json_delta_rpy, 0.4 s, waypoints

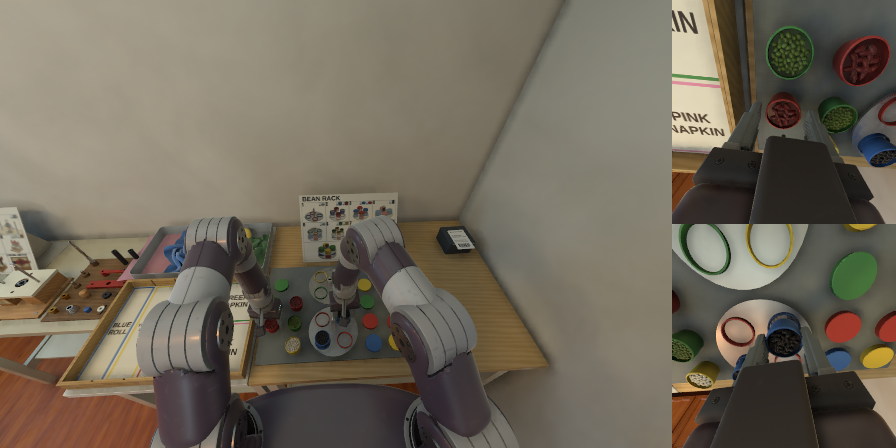R 411 -37 62, 0 0 -100, 11 -99 0, 48. L 393 214 53, 0 0 -100, -6 -100 0, 62. Base. Camera 26 -1 866, 72 -2 -69, -3 -100 0

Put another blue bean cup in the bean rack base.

{"right": {"position": {"x": 0.4, "y": -0.2, "z": -10.7}, "rotation": {"roll": 0.1, "pitch": -0.2, "yaw": 0.0}, "grip": 0.66}, "left": {"position": {"x": -0.2, "y": 0.3, "z": -11.5}, "rotation": {"roll": 0.0, "pitch": -0.5, "yaw": 0.0}, "grip": 0.40}, "base": {"forward": 0.2, "left": -0.1, "turn_left": 0.0}}
